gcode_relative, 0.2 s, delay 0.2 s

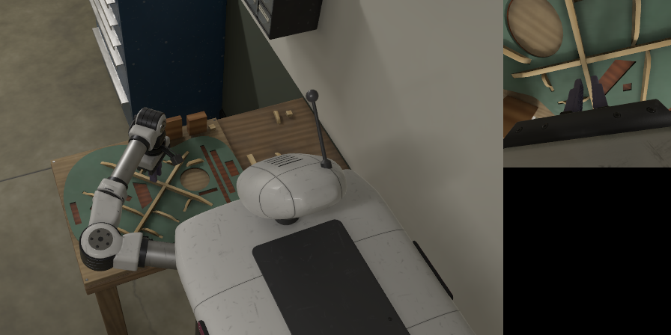R 671 120 47, 0 0 -100, -71 71 0, 16. Base. Camera -342 364 1404, 54 -30 -78, -40 -91 7

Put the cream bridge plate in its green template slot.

G91 G1 X-24.2 Y-23.9 Z13.1 A-0.2 B0.0 C6.4 S9.7
